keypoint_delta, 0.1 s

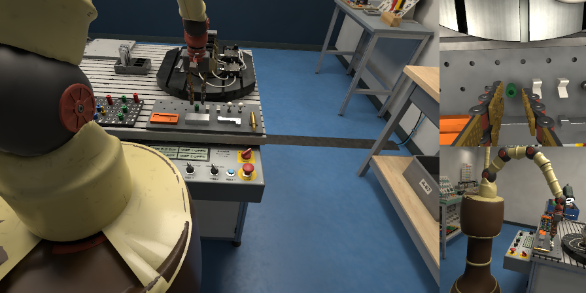R -65 533 863, 0 100 0, 100 0 -2, 28. Base. Camera 1505, 3 67 74, 100 -4 0

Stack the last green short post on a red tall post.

R499506500500500500500500500 B500500500
